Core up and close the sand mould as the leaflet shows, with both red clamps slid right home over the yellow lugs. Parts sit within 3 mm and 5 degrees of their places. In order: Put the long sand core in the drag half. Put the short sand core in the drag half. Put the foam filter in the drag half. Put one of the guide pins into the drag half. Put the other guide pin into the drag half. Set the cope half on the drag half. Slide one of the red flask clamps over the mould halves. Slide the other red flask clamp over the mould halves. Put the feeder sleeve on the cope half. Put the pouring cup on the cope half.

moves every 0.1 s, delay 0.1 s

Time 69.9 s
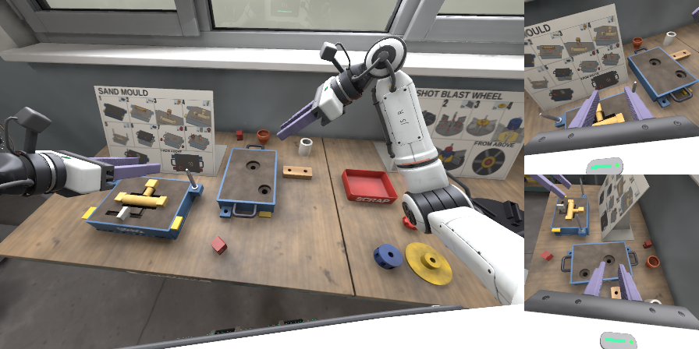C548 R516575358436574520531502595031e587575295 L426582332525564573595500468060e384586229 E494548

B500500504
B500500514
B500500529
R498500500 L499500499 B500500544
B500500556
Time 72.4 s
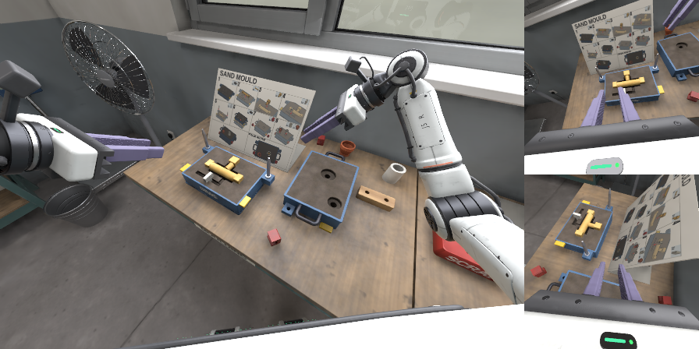C548 R538585365441578523538501592031e595575291 L442564328530563572585517450031e382577244 E494548

R550519517499505496500e515494494 L541488491506516510500
R550519517499505497500e513493496 L540493491506515510500
R550520517499505497500 L539497490506515510500
R548522516499505496500 L539499490505515510500
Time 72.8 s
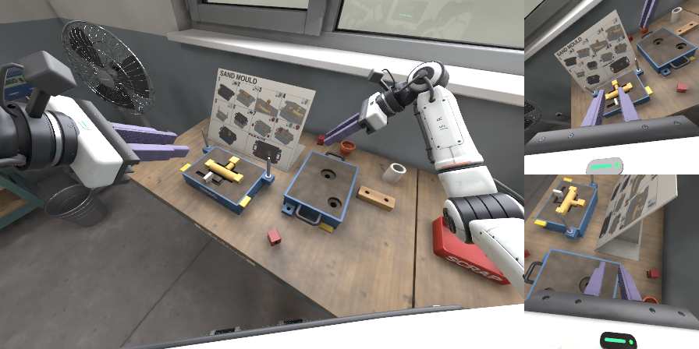C548 R560593373447581525545501589031e602572288 L460559324536562570568535435031e386572257 E494548

R544523516499505496500 L539499491505515510500
R532525514500504497500 L539500490505516510500
R520524511500503498500 L538500490506516510500
R508519506 L537500490506515510500e524495524
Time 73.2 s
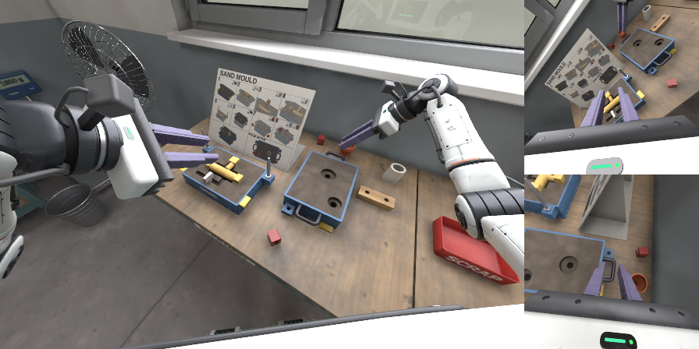C548 R577605379452583527550501586031e604569289 L479559319542562566541551425031e396568272 E494548

R501511503 L538501490506515510500
R499506501 L539501490505515510500
L538501490505515510500
L538503489506515510500
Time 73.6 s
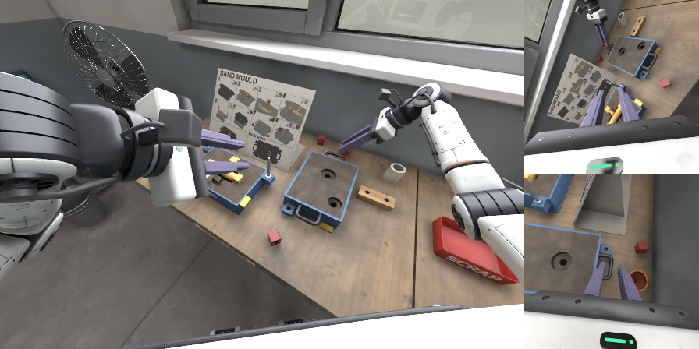C548 R577608380452583528551501586031e604570289 L494560315546564562518561423031e404566280 E494548

L539506489506515510500
L540511490505515510500
L539518490505515510500
L536529490505514509500
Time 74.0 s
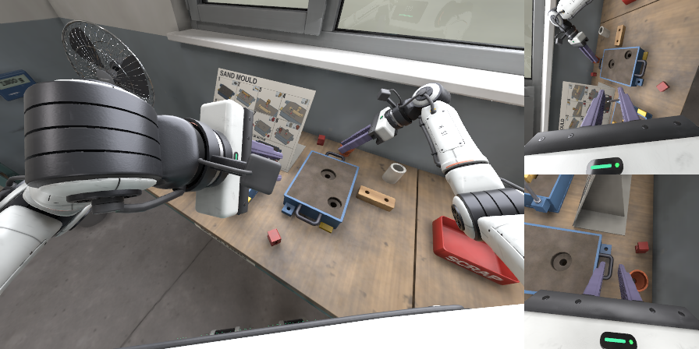C548 R577608380452584528551500586031e604570289 L513565310549567556487569429031e419561289 E494548

L533539491505513508500
L525547493504510506500
L518552495503507504500e502526489
L514554497501505503500e499528486
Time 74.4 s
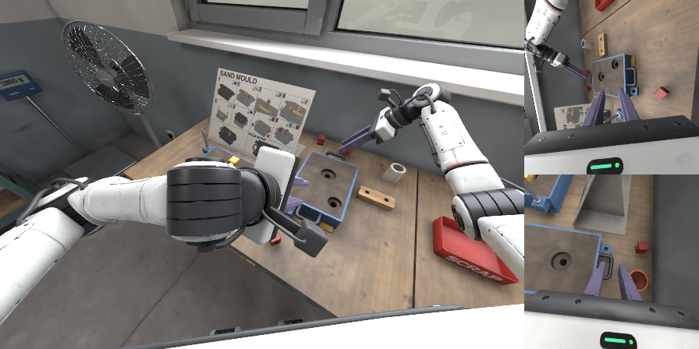C548 R577608380452584528551500586031e604570289 L524582307550569553470571436031e424565289 E494548

L512553499501504503500
L509546501501503502500
L507538503
L504525503
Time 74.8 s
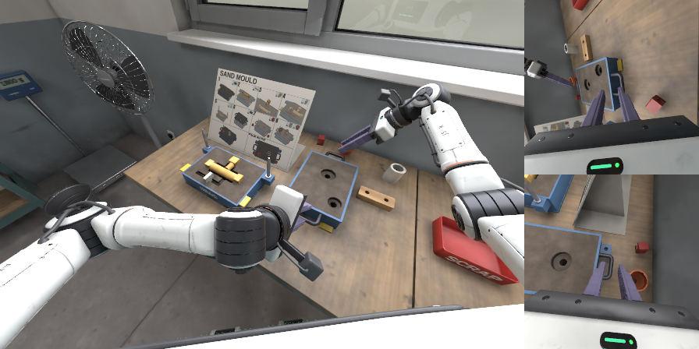C548 R577608380452583528551500586031e604570289 L530603307550570551464571439031e424575283 E494548

L502514502
L501506500
hold
hold
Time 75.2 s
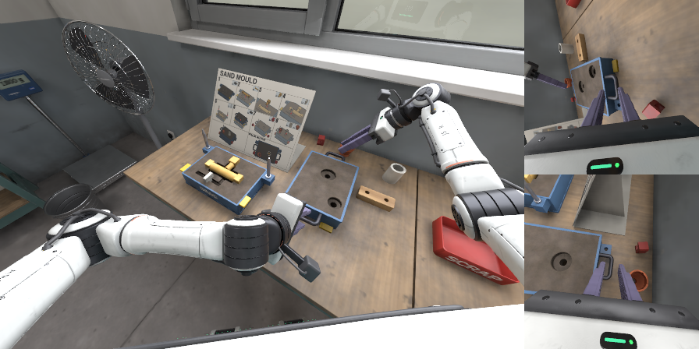C548 R577608380452583528551500586031e604570289 L531609308550570551464571439031e424578281 E494548

R498505501 L503504501
R496511502 L506510503
R494519503 L508517505
R493522503 L509520506
R494519503 L507518505
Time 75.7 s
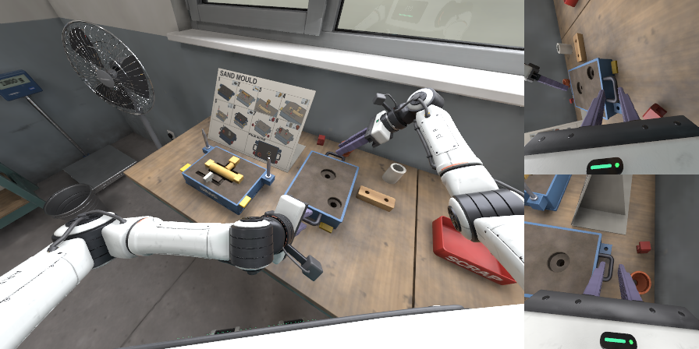C548 R576613381452584528551500586031e603571289 L533613309550570551464571439031e425580281 E494548

R496514502 L505513504
R497509502 L503508503
R498506501 L502505502
L501502500500501500500
